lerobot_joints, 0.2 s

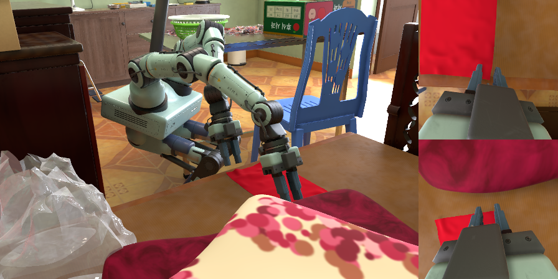R joints 23 51 -1 42 -22 39 20, 557 -523 63, 39 -29 -88, -60 -80 0, 28. L joints -57 69 -5 68 -49 28 46, 341 -354 54, 37 -34 -87, -68 -73 0, 28. Torso joints 16. Camera 680 -1348 574, -36 85 -39, 93 38 -3
{"right_j1.pos": 23.4, "right_j2.pos": 50.7, "right_j3.pos": -1.1, "right_j4.pos": 42.0, "right_j5.pos": -22.5, "right_j6.pos": 38.6, "right_j7.pos": 20.1, "right_grip.pos": 30, "left_j1.pos": -56.8, "left_j2.pos": 69.5, "left_j3.pos": -5.1, "left_j4.pos": 67.7, "left_j5.pos": -49.5, "left_j6.pos": 28.0, "left_j7.pos": 45.6, "left_grip.pos": 30, "t1.pos": 15.6}

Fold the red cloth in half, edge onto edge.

{"right_j1.pos": 23.8, "right_j2.pos": 53.3, "right_j3.pos": -0.9, "right_j4.pos": 40.9, "right_j5.pos": -21.6, "right_j6.pos": 40.6, "right_j7.pos": 20.5, "right_grip.pos": 30, "left_j1.pos": -56.1, "left_j2.pos": 71.5, "left_j3.pos": -5.6, "left_j4.pos": 66.9, "left_j5.pos": -50.0, "left_j6.pos": 26.3, "left_j7.pos": 45.7, "left_grip.pos": 30, "t1.pos": 15.6}
